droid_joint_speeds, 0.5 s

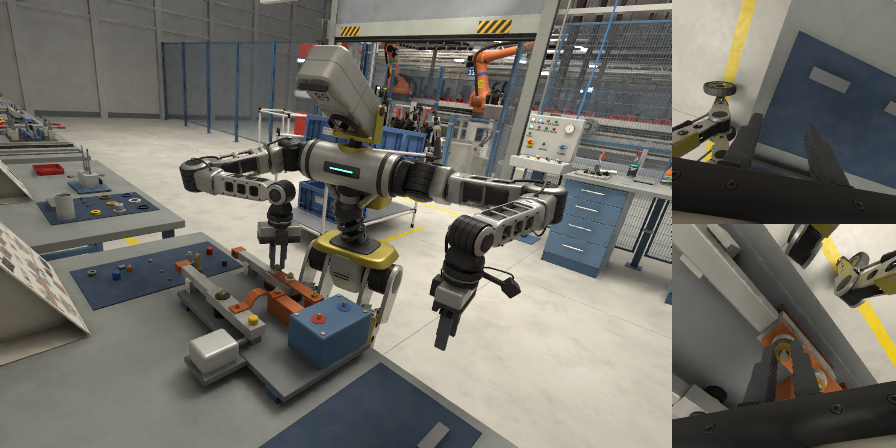R joints 76 33 -90 133 -104 93 50, 277 -82 112, 0 0 -100, -75 66 0, 16. L joints 118 79 -121 105 -86 85 -72, 389 413 167, 0 0 -100, 100 -9 0, 45. Torso joints 427. Base. Camera 1031 489 588, -83 -44 -34, -50 86 10

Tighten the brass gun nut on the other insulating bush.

[-0.21, -0.01, 0.19, 0.01, -0.08, 0.17, 2.22, 0.89, 0.00, 0.00, 0.00, 0.00, 0.00, 0.00, 0.00, 0.59, 0.000, 0.000, 0.000, 0.000]
